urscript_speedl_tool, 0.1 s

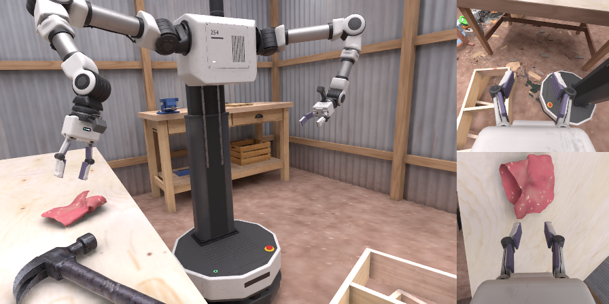R -390 172 639, -24 93 -29, -59 -38 -72, 44. L 332 149 1138, -69 43 -59, -65 0 76, 70. Camera 1035, -1 22 98, 100 6 0

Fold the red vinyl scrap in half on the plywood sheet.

speedl(in_tool([0.000, 0.016, 0.011, 0.19, 0.00, 0.00]), a=5) # right
rq_move(139) # right
speedl(in_tool([0.000, 0.000, 0.000, 0.00, 0.00, 0.00]), a=5) # left
rq_move(69) # left
